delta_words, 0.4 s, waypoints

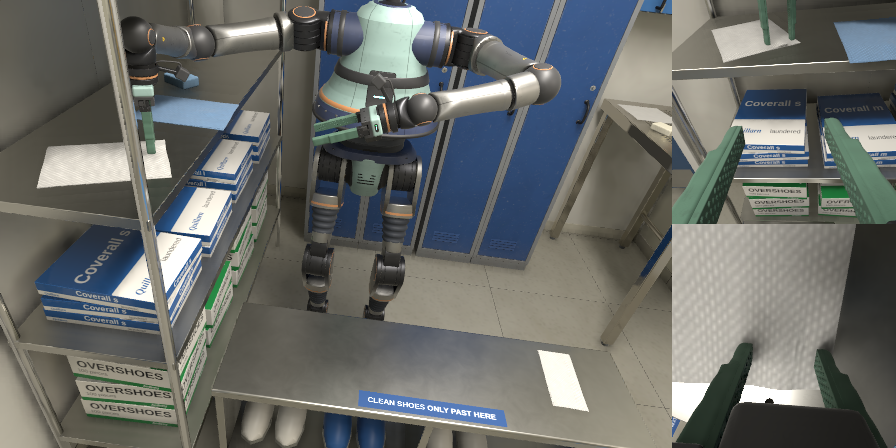R -373 476 938, -1 100 -3, -32 2 95, 50. L 1 421 939, -94 33 1, 1 0 100, 64. Camera 1541, 5 58 82, 100 -9 0

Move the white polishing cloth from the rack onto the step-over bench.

R right 61 down 3 away 1 tipaway 1 cw 24 L left 152 down 6 away 11 tipleft 4
